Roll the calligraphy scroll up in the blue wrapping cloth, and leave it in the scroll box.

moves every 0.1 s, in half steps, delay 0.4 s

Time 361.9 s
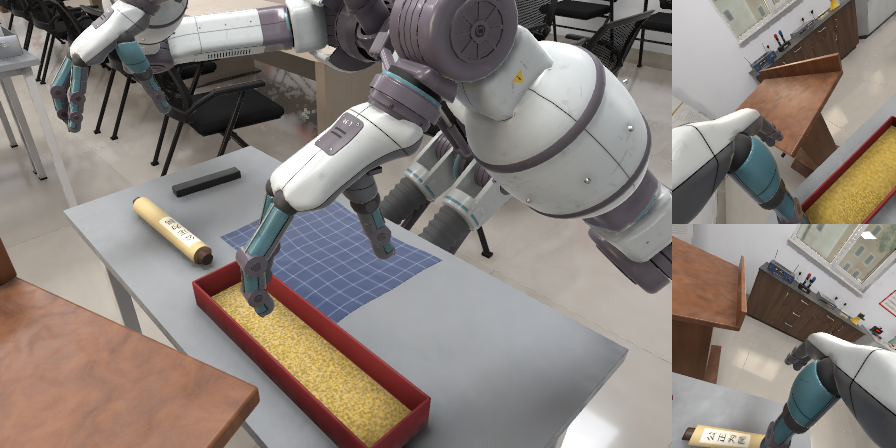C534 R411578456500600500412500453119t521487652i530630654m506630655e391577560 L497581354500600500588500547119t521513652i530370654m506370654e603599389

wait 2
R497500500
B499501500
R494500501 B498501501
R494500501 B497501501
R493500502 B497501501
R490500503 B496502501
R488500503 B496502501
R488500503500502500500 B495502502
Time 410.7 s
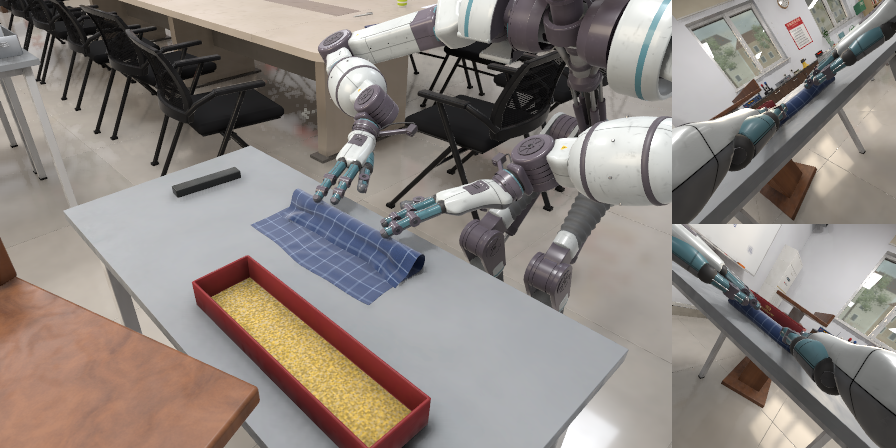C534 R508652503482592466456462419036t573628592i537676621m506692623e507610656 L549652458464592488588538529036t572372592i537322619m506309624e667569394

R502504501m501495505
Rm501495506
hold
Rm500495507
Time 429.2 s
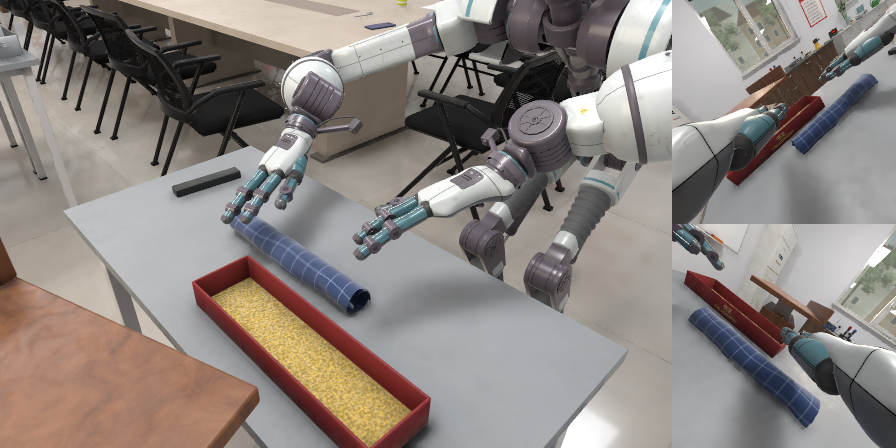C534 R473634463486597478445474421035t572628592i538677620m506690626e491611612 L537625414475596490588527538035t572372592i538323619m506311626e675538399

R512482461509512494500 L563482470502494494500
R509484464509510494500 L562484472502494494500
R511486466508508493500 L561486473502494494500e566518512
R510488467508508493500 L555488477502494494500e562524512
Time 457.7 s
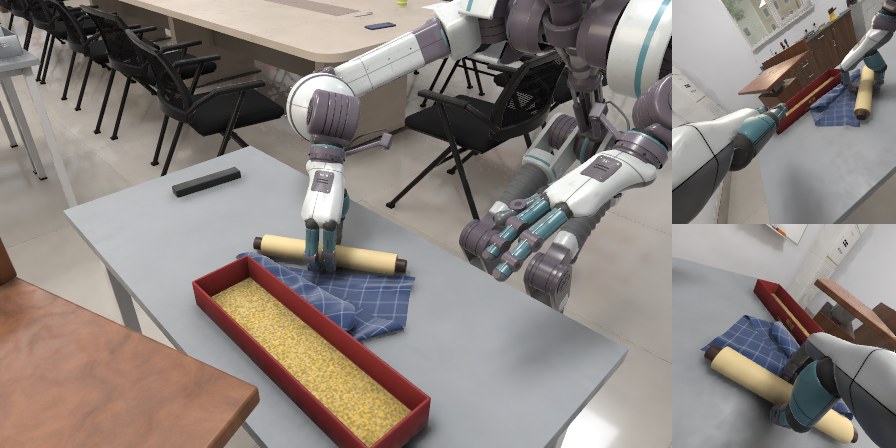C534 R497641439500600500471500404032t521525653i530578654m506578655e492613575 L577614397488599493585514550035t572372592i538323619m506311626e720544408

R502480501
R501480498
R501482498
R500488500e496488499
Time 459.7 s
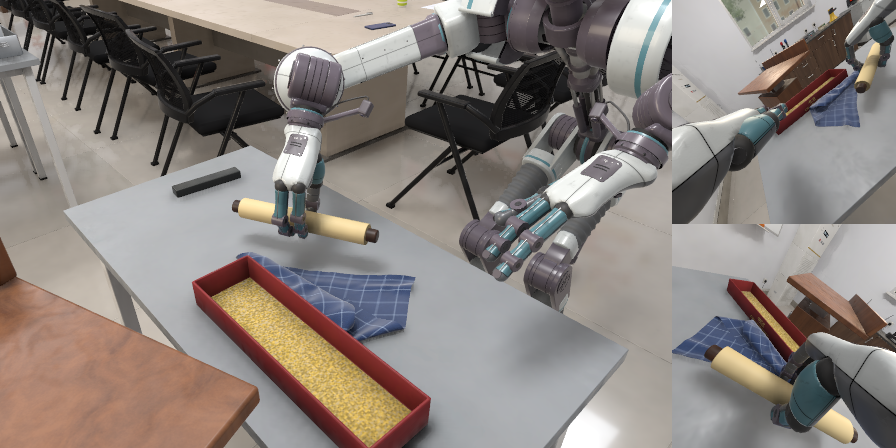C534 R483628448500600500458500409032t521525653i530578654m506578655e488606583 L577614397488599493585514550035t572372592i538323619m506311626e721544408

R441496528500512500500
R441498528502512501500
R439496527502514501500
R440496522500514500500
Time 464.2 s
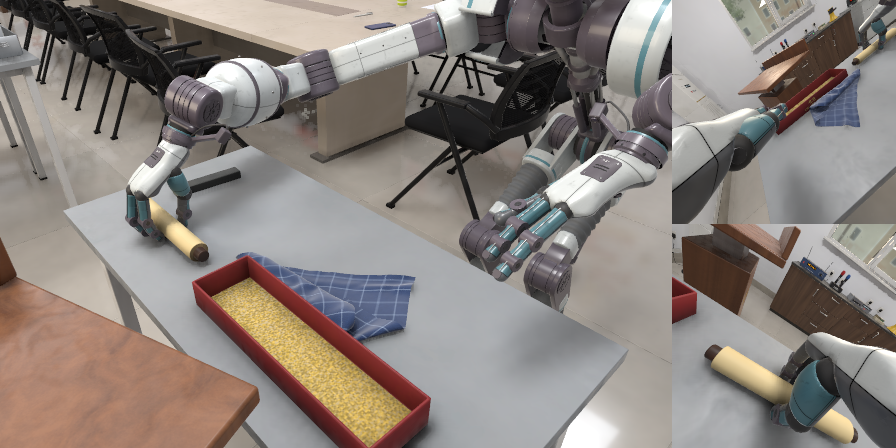C534 R416642466500600500424500435032t521526653i530578654m506578655e488604584 L577614397488599493585514550035t572372592i538323619m506311626e720544408

R503498502i500501500m500501500
R505498504t500499500i500501500m500501500
R505500504t500497500i500503500m500503500
R504498501t500495500i500509500m500509500
R504496501t500494500i500513500m500513500
R502486501t500492500i500514500m500514500e496488505
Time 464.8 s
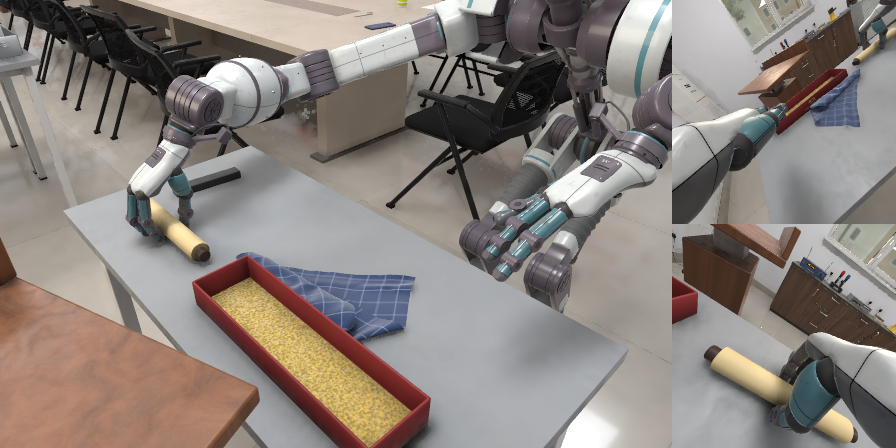C534 R416641466500600500424500435036t521524654i530580655m506580655e488604585 L577614397488599493585514550035t572372592i538323619m506311626e720544408

R499476502t500495500
R500464500t500498500i500505500
R503456500t500501500
R504454498t500502500
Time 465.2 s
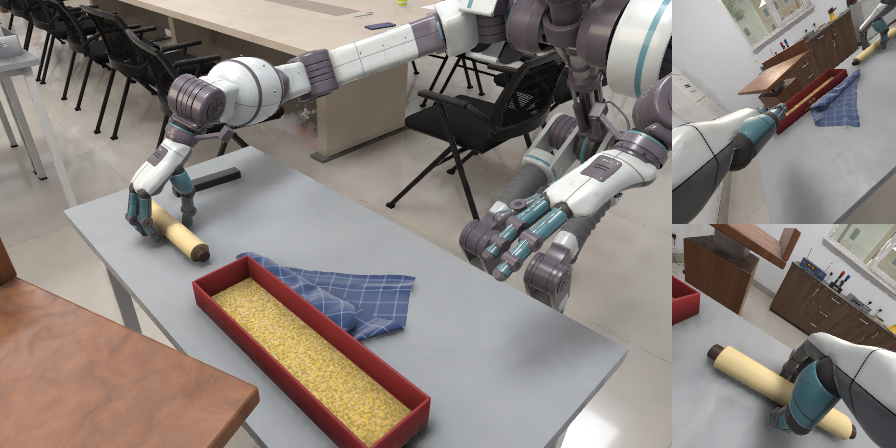C534 R417641467500600500424500435053t521518654i530591655m506591655e487604586 L577614397488599493585514550035t572372592i538323619m506311626e720544408

R506460495t500503500
R505476494
hold
R500500500
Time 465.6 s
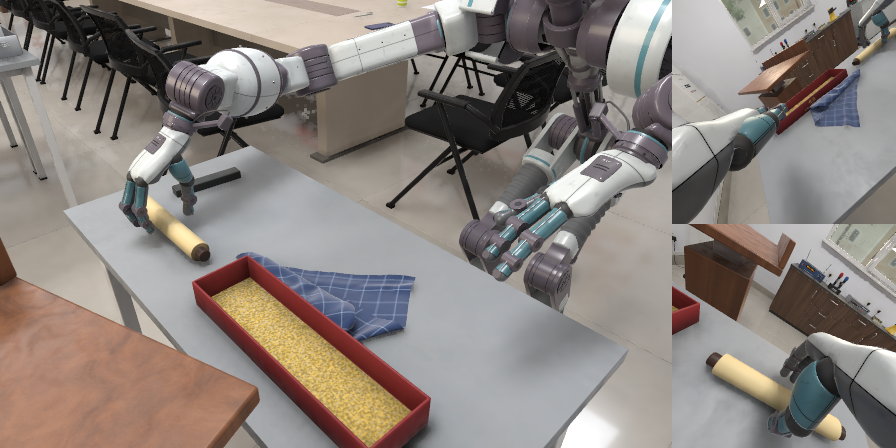C534 R417633467500600499424500435062t521515654i530598655m506598655e486600586 L577614397488599493585514550035t572372592i538323619m506311626e720544408

hold
Li499500501
Lt513509505i498506507m500503503
Lt528539525i496519520m500515514
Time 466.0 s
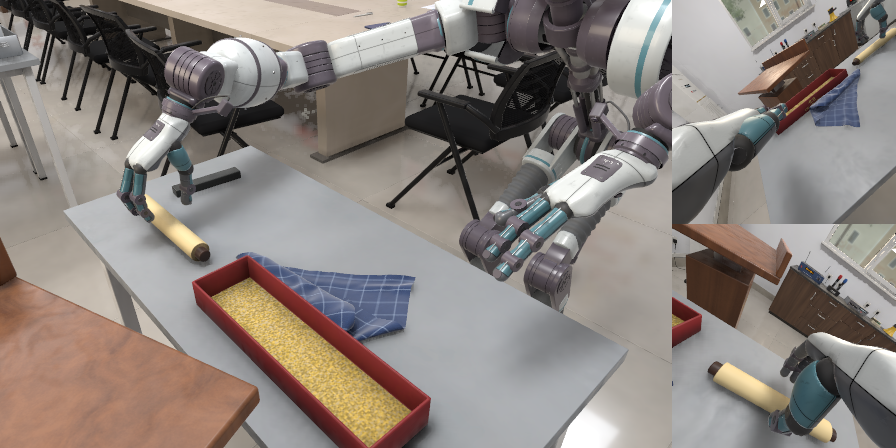C534 R418628466500600500424500435060t521517654i530598655m506598655e486599585 L577614397488599493585514550035t572372592i538323619m506311626e720544408

Lt517575546i494530525m500533523
Lt474601555i494538525m500546523
Lt429601536m500537513
Lt437561515i499514506m500523505
Lt461533498m500511501
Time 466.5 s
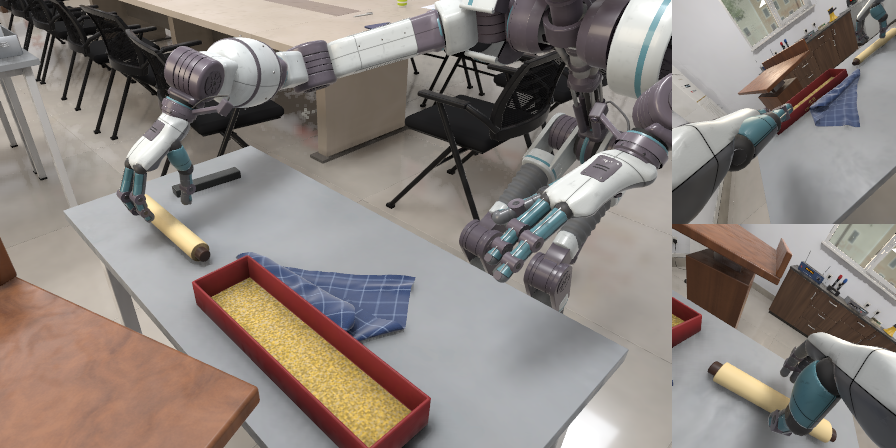C534 R418628466500600500424500435060t521517654i530598655m506598655e486599585 L577614397488599493585514550041t588385599i536330628m506316631e720544408

Lt485513496
Rt500502500i500498500m500497500 L497500500t493502499i500502500m500504500
R511500496t500505500i500495500m500494500 L486500502501494498500t496494500i500504500m500505500
R522498491t500508500i500491500m500491500 L474502505502488497500t498490501i500506500m500508500
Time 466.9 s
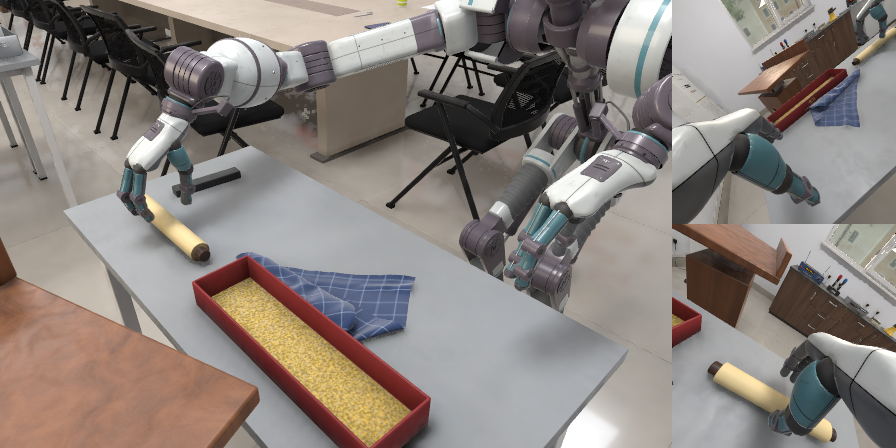C534 R418628466500600500424500435060t521517654i530598655m506598655e486599585 L577614397488599493586514550115t532504655i530371654m506367654e721544408

R527496488t500510500i500490500 L463504509504484495500t499489500i500505498m500510500
R531496486t500504500i500495500m500494500 L457504510504482495500t500490500i500504498m500511500
R539496482t500504500i500496500e500496497 L453506512504480495500t500490500i500505499m500511500
R543496480502500501500t500501500i500499500m500499500 L448508516504478495500t500490500i500507500m500510500
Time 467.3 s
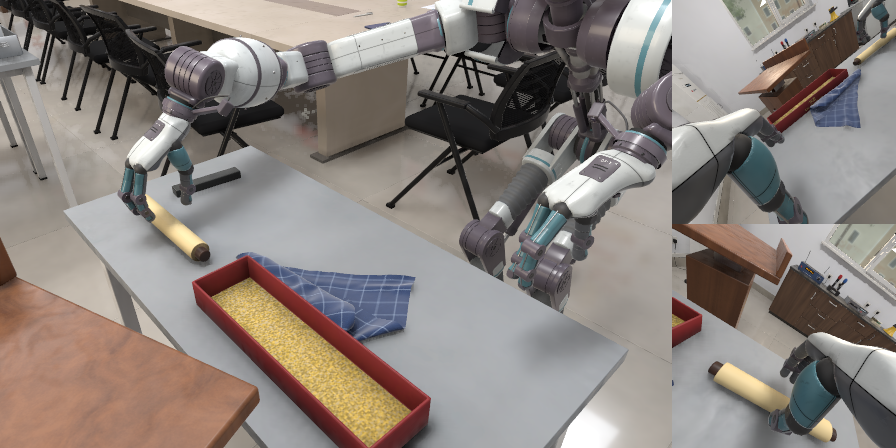C534 R419628466500600500424500435056t521519654i530596655m506595655e486599585 L576614397488599493585514551113t522508653i530378656m506372654e719543408

R543494477t500505499i500496499m500498499 L443510519504476495500t500489500i500510500m500510500
R543500477t500502500i500499500m500499500 L440512520504474495500t500489500i500511500m500510500
R543500477t500503500i500499500m500498500 L440514520504474495500t500491500i500511500m500511500
R545500474t500501500i500501500m499500500 L440518522504474495500t500491500i500510500m500511500
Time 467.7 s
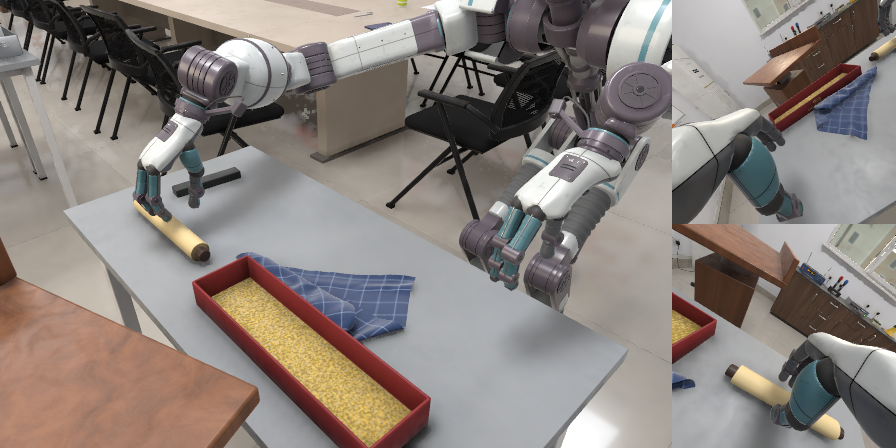C534 R426627463500600500424500435039t521527654i530587655m506586655e486599585 L568615399493600495577509563089t521495653i530385654m506386654e703533405

R545498471m500501500 L442518524502474497500t500492500i500510500m500511500
R544500468m500501500 L442520524502476497500t500492500i500510500m500510500e401494505
R548502464 L443522525502476497500t500498500i500505500m500505500e410522497
R550504460 L445526526501476498500t500498500i500505500m500503500e420548489
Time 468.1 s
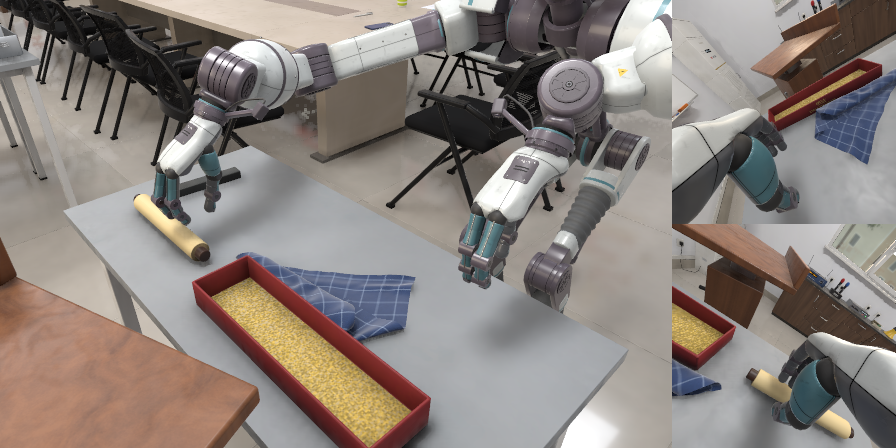C534 R436627458499600500424500435034t521530653i530585654m506585655e487600583 L555618403497600498564504576062t521482653i530398655m506399654e681523404

R550508460e505502471 L448526526500476500500t500498500i500502500e427560487
R549510462e505502474 L453526525500478500500t501490498i500507499m500504499e433564489
R543508467 L456524524500480500500t500499500i500501500m499500500e436560494
R538516473 L458530526500482500500e438556498
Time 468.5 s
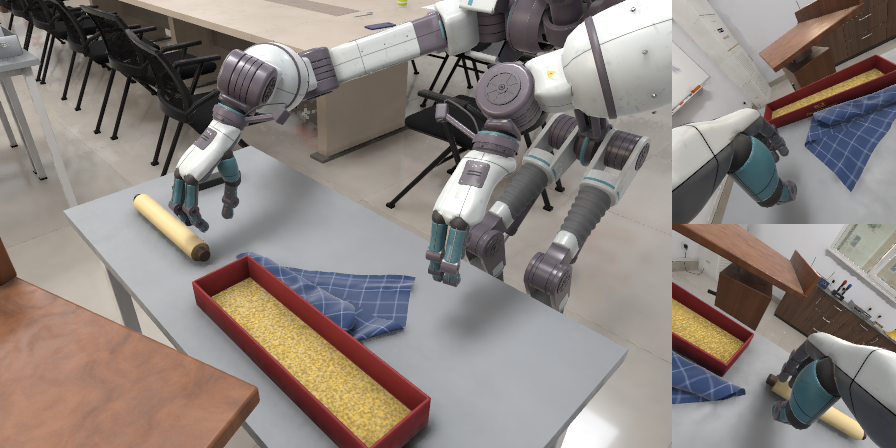C534 R447627450500600500424500435034t522531653i530585654m506586655e488602576 L541623409500600500546500589042t521473653i530410655m506412654e655526404

R522518481 L462530524497486500500m500499501e444554500
R511520488 L466528522497488500500e452552501
R505524494 L473526519500488500500e456540504
R502524497 L478520519500490500500
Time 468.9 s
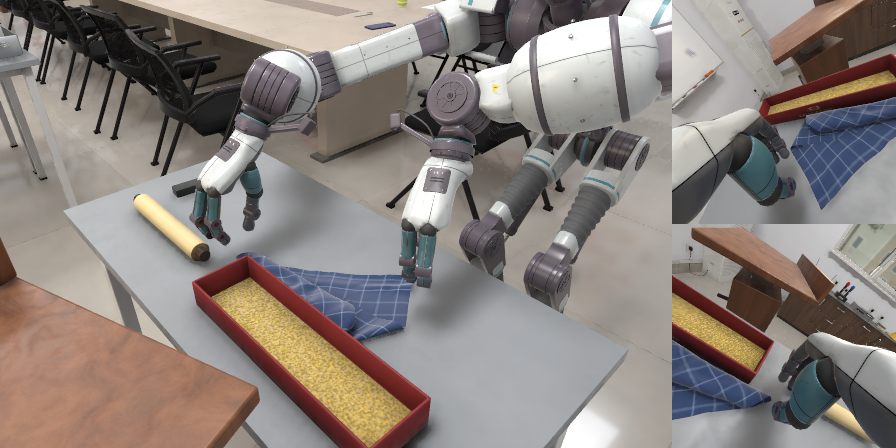C534 R457629443500600500424500435034t522531653i530585654m506586655e489603571 L531629414500600501531499595034t521469653i530415654m506414654e641539402

R501520498 L489514512
R498506499 L495504504499498502500
hold
hold
